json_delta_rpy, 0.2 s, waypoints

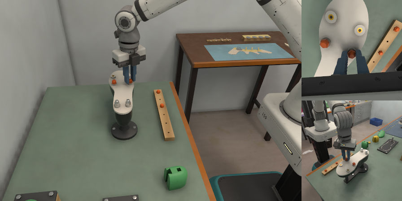R 664 -181 937, 0 0 -100, -86 -51 0, 17. Camera 666 557 1404, -9 -79 -61, -100 9 2

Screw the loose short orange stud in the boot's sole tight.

{"arm": {"position": {"x": 0.2, "y": 0.0, "z": 0.4}, "rotation": {"roll": 0.0, "pitch": 0.0, "yaw": -11.5}, "grip": 0.00}}
